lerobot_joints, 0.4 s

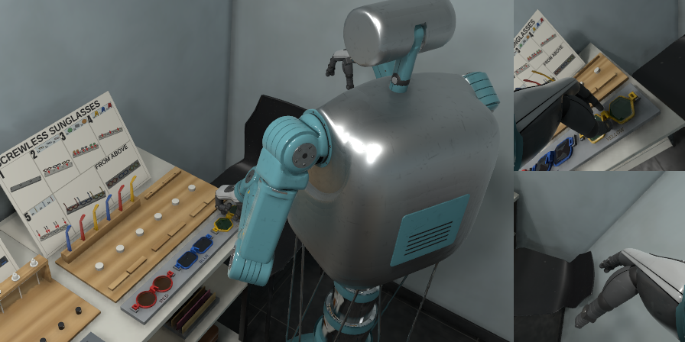R joints 35 10 -12 119 9 -112 16, 485 -201 309, 0 0 -100, 100 0 0, 96, tips 15 -12 123, 21 106 124, 4 106 125. L joints -7 19 -28 113 -21 -76 68, 351 216 34, 2 -4 -100, -85 -52 0, 14, tips 15 -26 124, 15 -68 126, 7 -43 72. Torso joints 425. Base. Camera -757 772 1264, 66 -38 -65, -45 -89 7
{"right_j1.pos": 34.6, "right_j2.pos": 9.8, "right_j3.pos": -11.6, "right_j4.pos": 119.1, "right_j5.pos": 9.1, "right_j6.pos": -111.6, "right_j7.pos": 16.0, "right_grip.pos": 100, "right_thumb_x.pos": 15.0, "right_thumb_y.pos": -11.9, "right_thumb_z.pos": 123.1, "right_index_x.pos": 21.2, "right_index_y.pos": 105.6, "right_index_z.pos": 124.3, "right_middle_x.pos": 4.0, "right_middle_y.pos": 106.1, "right_middle_z.pos": 125.3, "left_j1.pos": -7.5, "left_j2.pos": 19.2, "left_j3.pos": -28.0, "left_j4.pos": 112.8, "left_j5.pos": -20.9, "left_j6.pos": -76.3, "left_j7.pos": 67.5, "left_grip.pos": 14, "left_thumb_x.pos": 15.1, "left_thumb_y.pos": -26.4, "left_thumb_z.pos": 124.0, "left_index_x.pos": 15.0, "left_index_y.pos": -67.7, "left_index_z.pos": 125.6, "left_middle_x.pos": 6.8, "left_middle_y.pos": -42.7, "left_middle_z.pos": 72.0, "t1.pos": 425.4, "forward.pos": 0.0, "left.pos": 0.0, "turn_left.pos": 0.0}

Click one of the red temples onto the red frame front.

{"right_j1.pos": 34.6, "right_j2.pos": 9.8, "right_j3.pos": -11.6, "right_j4.pos": 119.1, "right_j5.pos": 9.1, "right_j6.pos": -111.6, "right_j7.pos": 16.0, "right_grip.pos": 100, "right_thumb_x.pos": 15.0, "right_thumb_y.pos": -11.9, "right_thumb_z.pos": 123.1, "right_index_x.pos": 21.2, "right_index_y.pos": 105.6, "right_index_z.pos": 124.3, "right_middle_x.pos": 4.0, "right_middle_y.pos": 106.1, "right_middle_z.pos": 125.3, "left_j1.pos": -6.9, "left_j2.pos": 20.2, "left_j3.pos": -27.9, "left_j4.pos": 117.9, "left_j5.pos": -19.5, "left_j6.pos": -81.2, "left_j7.pos": 65.9, "left_grip.pos": 14, "left_thumb_x.pos": 14.9, "left_thumb_y.pos": -26.6, "left_thumb_z.pos": 124.0, "left_index_x.pos": 14.8, "left_index_y.pos": -67.3, "left_index_z.pos": 125.6, "left_middle_x.pos": 5.8, "left_middle_y.pos": -43.7, "left_middle_z.pos": 74.0, "t1.pos": 425.6, "forward.pos": 0.0, "left.pos": 0.0, "turn_left.pos": 0.0}
